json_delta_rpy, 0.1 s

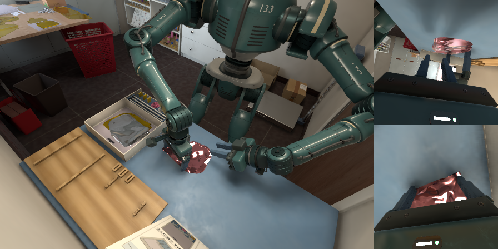R 496 -41 796, -3 -5 -100, -46 -89 5, 103. L 424 89 848, -16 -83 -54, 98 -19 0, 30. Base. Camera 820 120 1371, -63 -25 -74, -45 89 8

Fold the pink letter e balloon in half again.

{"right": {"position": {"x": -0.4, "y": -1.3, "z": -0.2}, "rotation": {"roll": 1.4, "pitch": -0.6, "yaw": -0.1}}}
